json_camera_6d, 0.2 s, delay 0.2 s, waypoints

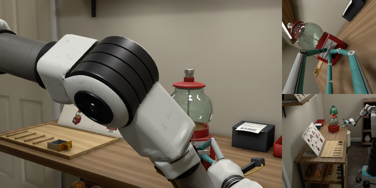R 163 161 875, -15 -17 97, -2 99 17, 6, tips 0 -14 198, 5 6 197, -4 6 197. Base. Camera 359, 0 -99 -15
{"arm": {"position": [0.163, 0.161, 0.875], "rotation": [0.988, -0.009, 0.151, -0.017, 0.986, 0.168], "gripper": 0.006, "thumb": [0.000, -0.014, 0.198], "index": [0.005, 0.006, 0.197], "middle": [-0.004, 0.006, 0.197]}, "base": [0.000, 0.000, 0.000]}

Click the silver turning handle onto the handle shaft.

{"arm": {"position": [0.159, 0.159, 0.888], "rotation": [0.988, -0.018, 0.153, -0.007, 0.987, 0.159], "gripper": 0.000, "thumb": [0.000, 0.002, 0.192], "index": [-0.007, -0.004, 0.191], "middle": [0.007, -0.004, 0.191]}, "base": [0.000, 0.001, 0.000]}
